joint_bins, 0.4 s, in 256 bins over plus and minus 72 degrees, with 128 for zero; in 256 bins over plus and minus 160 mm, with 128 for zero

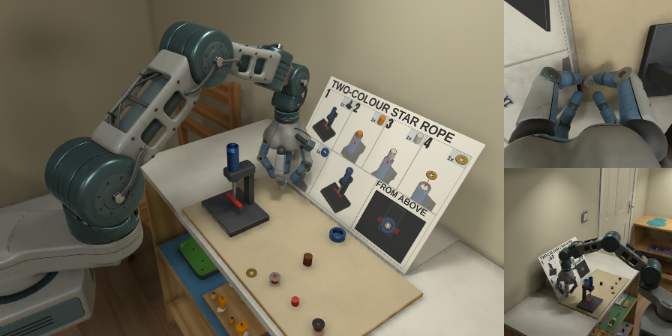R joints 23 -40 49 72 0 59 -116, 676 79 834, 0 0 -100, -68 73 0, 33, tips 0 -26 157, 26 0 157, 0 26 157, -26 0 157. Torso joints 559. Camera 152 -636 1440, 43 71 -55, 86 -51 0

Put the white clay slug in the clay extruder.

128 127 131 129 129 124 125 26 128 135 126 118 128 124 128 118 124 137 128 124 128
